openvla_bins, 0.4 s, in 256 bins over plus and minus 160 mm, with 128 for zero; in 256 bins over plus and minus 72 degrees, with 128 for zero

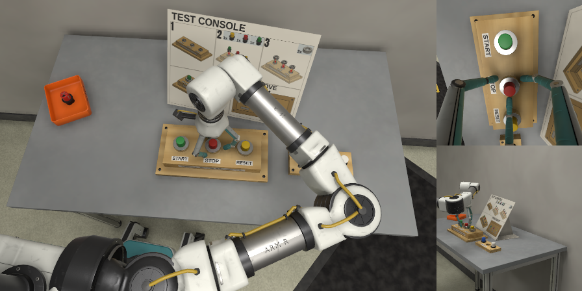R -16 0 869, 1 38 93, 62 -73 29, 58, tips 0 -36 199, 31 18 200, -31 18 199. Base. Camera 871, 0 -38 -93

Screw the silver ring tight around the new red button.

128 127 128 128 133 142 42 128 139 126 115 121 125 140 121 125 128 128 128
